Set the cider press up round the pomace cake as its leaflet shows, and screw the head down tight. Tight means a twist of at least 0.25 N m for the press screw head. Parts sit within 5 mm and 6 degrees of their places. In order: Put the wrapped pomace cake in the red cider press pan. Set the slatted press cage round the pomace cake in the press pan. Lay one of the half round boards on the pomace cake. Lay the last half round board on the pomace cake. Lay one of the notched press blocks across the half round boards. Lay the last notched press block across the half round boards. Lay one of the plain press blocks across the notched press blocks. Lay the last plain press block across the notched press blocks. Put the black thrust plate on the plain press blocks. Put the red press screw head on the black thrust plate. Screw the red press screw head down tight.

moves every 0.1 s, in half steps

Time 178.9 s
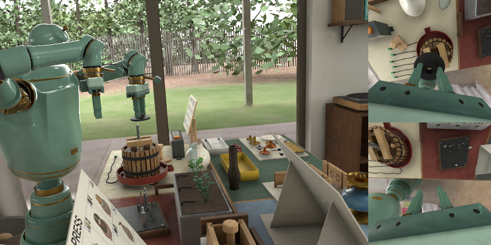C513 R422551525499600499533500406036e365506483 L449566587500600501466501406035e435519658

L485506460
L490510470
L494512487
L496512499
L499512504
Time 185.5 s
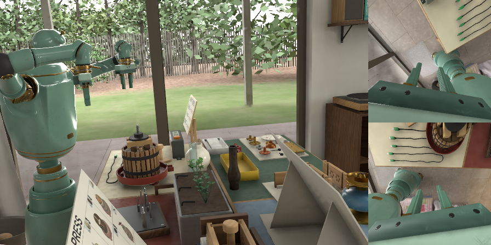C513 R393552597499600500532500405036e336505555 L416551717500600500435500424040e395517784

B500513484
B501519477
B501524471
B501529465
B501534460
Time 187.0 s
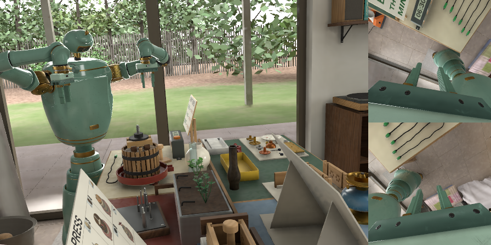C513 R360551625499600500474500403036e291506619 L447551712500600500404500473040e464517780

B505563426
B505562426
B504561428
B504560428
B504558431
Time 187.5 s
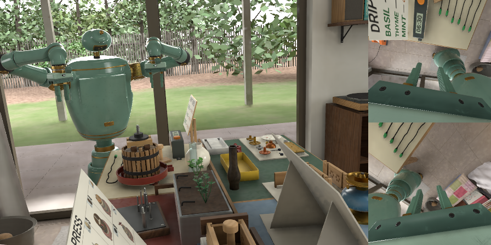C513 R353551642499600500450500413036e283506658 L458551704500600500400500498040e495517763

B503556434
B503553437
B503550440
B502547444
B502544449
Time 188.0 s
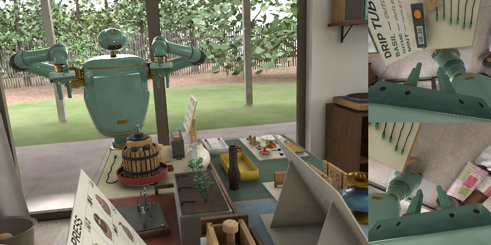C513 R349551661499600500430500429036e286506691 L467551694500600500403500524040e516517744

B502539454
B501535459
B501530465
B501524471
B501519477
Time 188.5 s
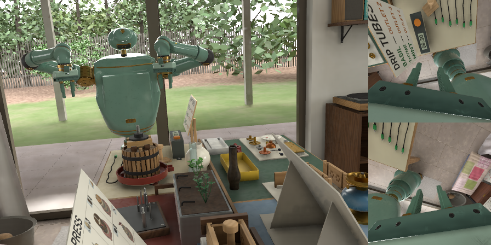C513 R350551671499600500421500439036e291506711 L471551687500600500407500537040e527517729

B500514484
B500508490
B501504496
B503506500
B506513502
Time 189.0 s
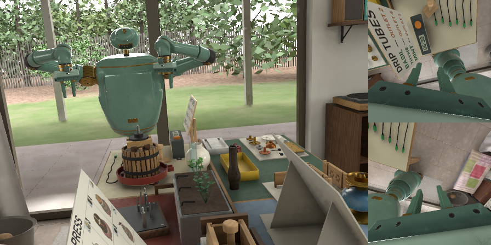C513 R351551672500600500419500441036e294505715 L472551685501600500408501539040e530517725

B511522503
B516530504
B519537504
B521541504
B522544504
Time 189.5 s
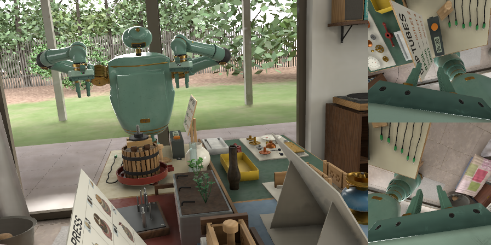C513 R371551665499600501420500440036e313506706 L492551679500600500408500538040e550517720

B523546505
B523546505
B522542504
B519537504
B516532503
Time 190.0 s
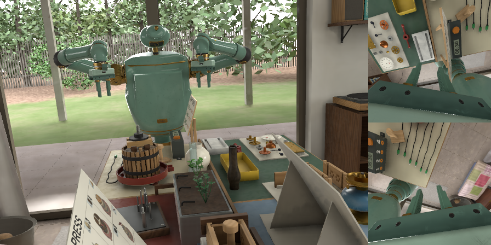C513 R400551654499600501421500439036e340505696 L521552671500600500407500536040e575517713

B512524502
B508515502
B503507501
hold
hold
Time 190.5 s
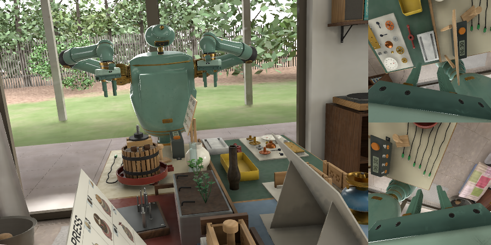C513 R406551653499600500421500438036e348505693 L527551670500600500407500536040e584517711

hold
hold
hold
hold
L518500488500500500508
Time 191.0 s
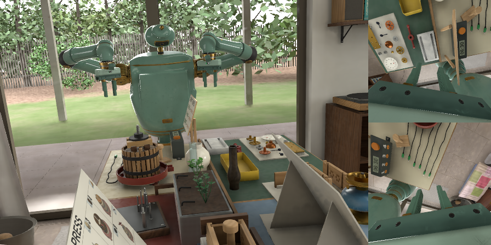C513 R406551653499600500421500438036e348505693 L527551670500600500407500536040e584517711

L541502473
L561502459
L575502450
L576512448
L571530448498498499500
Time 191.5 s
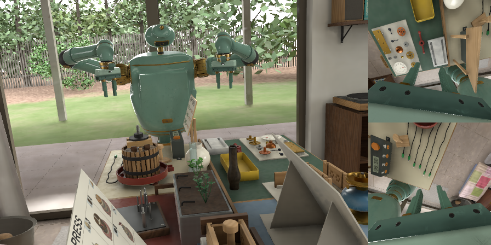C513 R406551653499600500421500438036e348505693 L543553658500600501407500536048e586521713

L560554457
L546576469e505562498
L531590480
L516596487
L508596490
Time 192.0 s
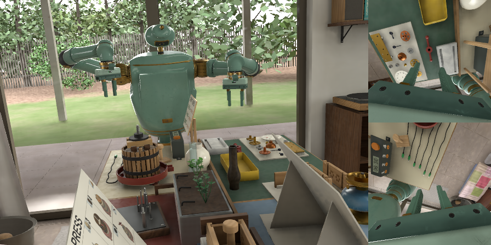C513 R406551653499600500421500438036e348505693 L555574650500600500406500535048e587536713

L502598494
L498598499
L497596501498498499500
L497592503
L497586503
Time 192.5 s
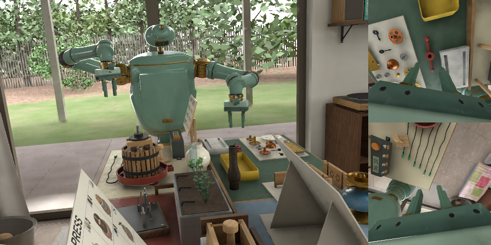C513 R406551653499600500421500438036e348505693 L555603649501600500406500534048e586551715

L497570503
L499552504
L499528502
hold
hold
hold
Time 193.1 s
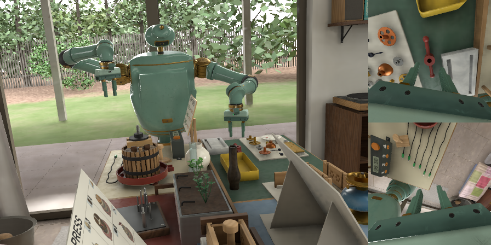C513 R406551653499600500421500438036e348505693 L555612650501600500406501535048e585556716

L499520502
L499542504e492528503
L499548502500498500500
L500546500
L502540501
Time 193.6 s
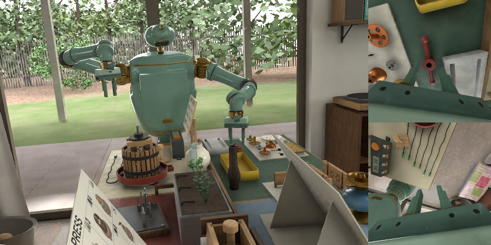C513 R406551653499600500421500438036e348505693 L555622650500600500406500534048e583562717

L499536502500500500500
L497534501
L497530501
L499518502
hold
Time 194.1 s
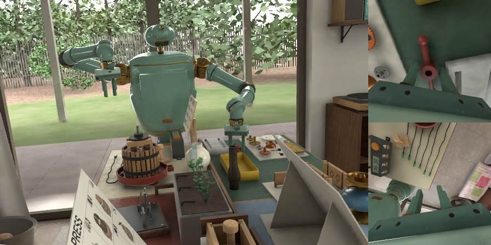C513 R406551653499600500421500438036e348505693 L554631650500600500406500534048e581566717

hold
L500498500500500500460
L500498500500500500460
L500498500500500500460
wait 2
L499500502500500500463
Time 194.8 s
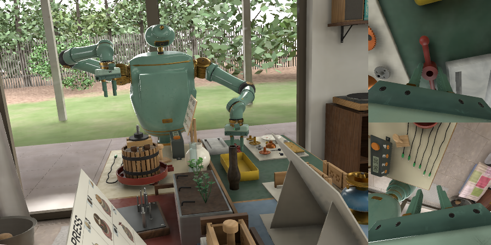C513 R406551653499600500421500438036e348505693 L555631650500600500406500534033e581566717

hold
hold
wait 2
L502474501
L502448501
L500422500
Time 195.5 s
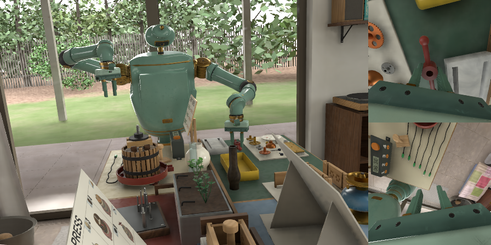C513 R406551652499600501421500438036e348505693 L555626650500600500406500534033e582564717

L499408502
L500400500500502500500
L500396500500504500500
L500392500500504500500
L500390500
